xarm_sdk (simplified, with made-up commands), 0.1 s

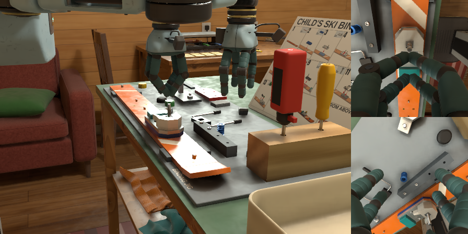R 494 -236 954, 0 0 -100, -67 -74 0, 69, tips 19 -43 131, 19 42 131, -19 42 131, -19 -42 131. L 354 -158 941, 0 1 -100, -100 -1 0, 0, tips 19 4 130, 19 -6 131, -19 -5 131, -19 6 132. Base. Camera 89 -955 1140, 32 90 -30, 94 -34 0
right.set_servo_cartesian([494.5, -235.6, 954.3, 180.0, 0.1, -42.4])
right.set_gripper_position(524)
right.move_thumb(18.5, -42.8, 131.0)
right.move_index(18.6, 42.3, 131.4)
right.move_middle(-18.6, 42.4, 130.9)
right.move_ring(-18.6, -42.4, 130.9)
left.set_servo_cartesian([354.4, -157.6, 941.2, 179.8, 0.3, -89.7])
left.set_gripper_position(0)
left.move_thumb(18.7, 4.4, 130.4)
left.move_index(18.6, -6.3, 130.7)
left.move_middle(-18.6, -5.1, 131.3)
left.move_ring(-18.6, 5.6, 131.6)
base.move(0.0, 0.0, 0.0)

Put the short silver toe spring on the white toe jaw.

right.set_servo_cartesian([494.5, -235.8, 954.2, 179.9, 0.1, -42.4])
right.set_gripper_position(526)
right.move_thumb(18.5, -43.1, 131.2)
right.move_index(18.6, 42.3, 131.3)
right.move_middle(-18.6, 42.5, 130.8)
right.move_ring(-18.6, -42.7, 130.9)
left.set_servo_cartesian([357.9, -148.6, 941.0, 179.7, -0.1, -86.2])
left.move_thumb(18.7, 1.4, 127.4)
left.move_index(18.6, 1.7, 125.7)
left.move_middle(-18.6, 3.9, 125.3)
left.move_ring(-18.6, -4.4, 125.6)
base.move(0.0, 0.1, 0.0)
